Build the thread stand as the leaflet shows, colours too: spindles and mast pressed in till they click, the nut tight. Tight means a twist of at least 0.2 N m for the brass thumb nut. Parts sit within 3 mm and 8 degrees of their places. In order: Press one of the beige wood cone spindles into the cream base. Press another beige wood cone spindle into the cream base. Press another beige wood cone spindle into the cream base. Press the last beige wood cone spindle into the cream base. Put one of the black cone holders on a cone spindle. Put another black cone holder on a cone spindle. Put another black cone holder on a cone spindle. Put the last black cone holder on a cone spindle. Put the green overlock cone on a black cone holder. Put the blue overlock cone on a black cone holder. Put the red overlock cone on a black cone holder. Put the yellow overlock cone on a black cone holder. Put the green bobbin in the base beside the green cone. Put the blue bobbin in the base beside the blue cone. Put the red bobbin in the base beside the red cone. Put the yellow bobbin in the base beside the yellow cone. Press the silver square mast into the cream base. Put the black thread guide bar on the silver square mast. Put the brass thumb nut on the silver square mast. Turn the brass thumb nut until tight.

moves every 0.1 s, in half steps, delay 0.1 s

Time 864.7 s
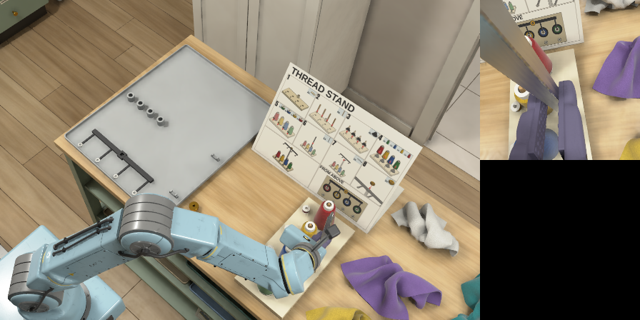C558 R561818396556550565576500435011e466745368

R498510498
R500508498
R500506500
R500504500
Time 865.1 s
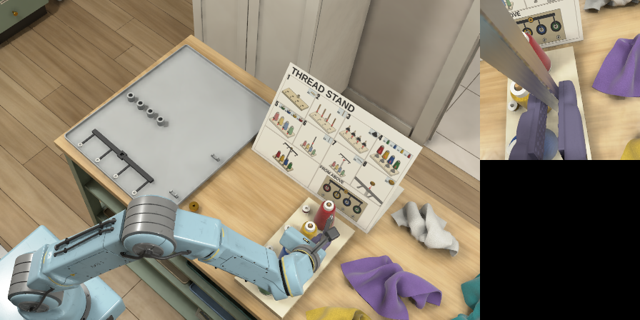C558 R561820396556550565576500435011e467746368

hold
hold
hold
R500514500
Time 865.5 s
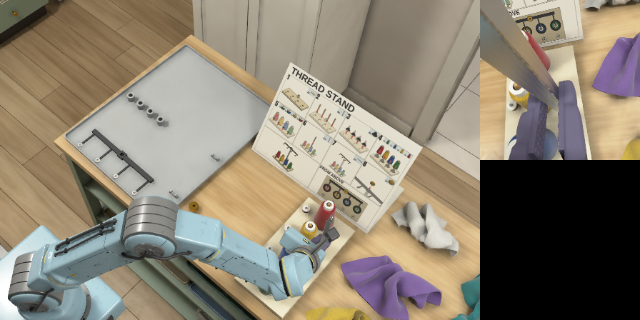C558 R561821396556550565576500435011e467746368

R500528500
R500532500
R500526500
R500520500
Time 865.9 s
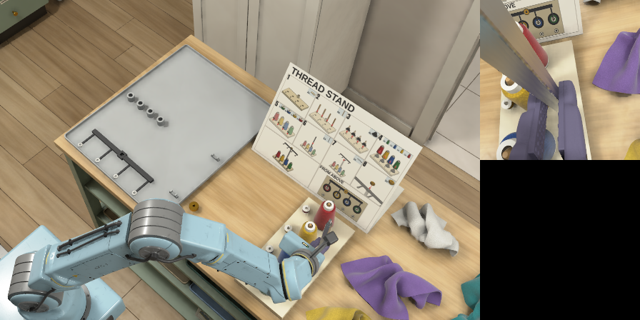C558 R561826396556550565576500435011e469748368

R500514500
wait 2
R500504500
R500500500
hold
